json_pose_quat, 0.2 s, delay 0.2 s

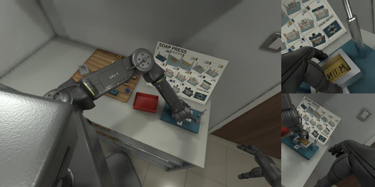R 543 -189 250, -10 26 -96, 72 68 12, 81, tips 13 -10 103, 18 89 104, 3 90 105, -11 90 102, -24 88 86. L 588 100 50, 10 -10 -99, -77 -64 -1, 68, tips 13 0 105, 20 -81 106, 5 -81 106, -9 -36 47, -18 -35 43. Base. Camera 187 -57 753, 29 47 -83, 88 -47 4
{"right": {"position": [0.543, -0.189, 0.250], "rotation": [0.097, -0.383, -0.913, -0.104], "gripper": 0.081, "thumb": [0.013, -0.010, 0.103], "index": [0.018, 0.089, 0.104], "middle": [0.003, 0.090, 0.105], "ring": [-0.011, 0.090, 0.102], "little": [-0.024, 0.088, 0.086]}, "left": {"position": [0.588, 0.100, 0.050], "rotation": [0.026, 0.902, -0.426, 0.065], "gripper": 0.068, "thumb": [0.013, 0.000, 0.105], "index": [0.020, -0.081, 0.106], "middle": [0.005, -0.081, 0.106], "ring": [-0.009, -0.036, 0.047], "little": [-0.018, -0.035, 0.043]}, "base": [0.000, 0.000, 0.000]}

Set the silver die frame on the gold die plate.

{"right": {"position": [0.542, -0.189, 0.250]}, "left": {"position": [0.588, 0.100, 0.057], "gripper": 0.074, "thumb": [0.013, 0.003, 0.105], "index": [0.020, -0.084, 0.106], "middle": [0.005, -0.084, 0.106], "ring": [-0.009, -0.037, 0.047], "little": [-0.018, -0.035, 0.042]}}
